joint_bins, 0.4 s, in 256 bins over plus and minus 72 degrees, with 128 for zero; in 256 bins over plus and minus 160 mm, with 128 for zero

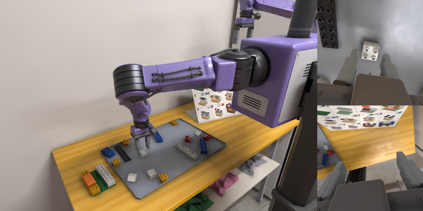R joints 127 54 75 93 65 131 172, 495 -278 474, 0 0 -100, 0 -100 0, 94. L joints 91 75 51 105 -84 -62 51, 402 403 47, 0 0 -100, 2 -100 0, 43. Torso joints 843. Base. Camera -330 700 640, 80 -42 -43, -47 -88 -2

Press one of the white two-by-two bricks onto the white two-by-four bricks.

128 128 128 128 128 128 128 255 123 123 126 122 126 136 126 116 128 128 128 128
